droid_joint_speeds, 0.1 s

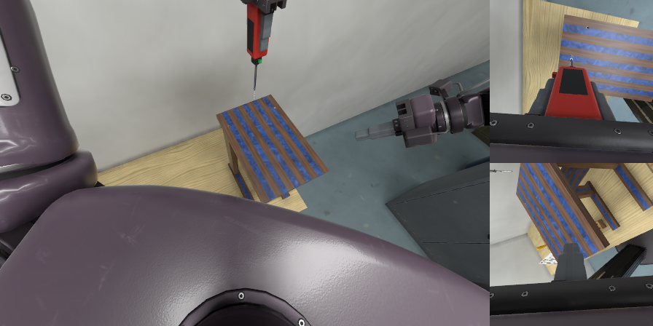R joints 124 80 -116 116 -62 43 -41, 426 -215 566, 0 71 -70, 0 -70 -71, 0. L joints 141 4 -136 70 -75 60 -83, 559 91 680, 0 1 -100, -71 -70 -1, 42. Torso joints 942. Base. Camera 121 8 911, 41 11 -90, 25 -97 -1

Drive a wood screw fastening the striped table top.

[-0.02, -0.06, 0.00, -0.03, 0.04, 0.00, 0.03, 1.00, -0.03, -0.01, -0.04, -0.04, 0.01, 0.02, -0.04, 0.71, 0.000, 0.049, -0.071, -0.30]
